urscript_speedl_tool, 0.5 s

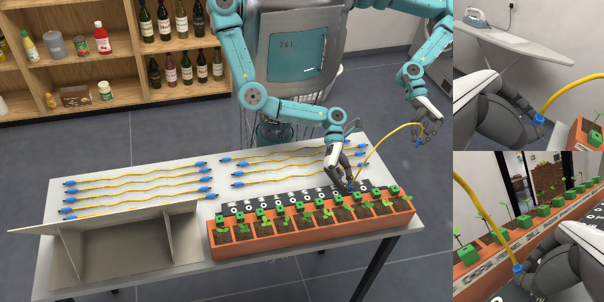R 366 940 744, 51 55 -66, -77 -4 -63, 0, tips 15 38 123, 16 57 124, 7 45 62. L 579 833 831, -43 58 -70, -85 1 53, 3, tips 16 -33 124, 18 -57 125, 7 -45 62. Base. Camera 987, -1 72 69, 100 1 0

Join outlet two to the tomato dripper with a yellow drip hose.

speedl(in_tool([0.000, 0.000, 0.000, 0.00, 0.00, 0.00]), a=5) # right
rq_move(255) # right
set_thumb([-0.001, -0.001, 0.002]) # right
set_index([-0.001, 0.002, 0.003]) # right
set_middle([0.000, 0.000, 0.000]) # right
speedl(in_tool([0.000, 0.000, 0.000, 0.00, 0.00, 0.00]), a=5) # left
rq_move(255) # left
set_thumb([0.000, 0.000, 0.000]) # left
set_index([0.000, 0.000, 0.000]) # left
set_middle([0.000, 0.000, 0.000]) # left
set_base([0.000, 0.000, 0.000])
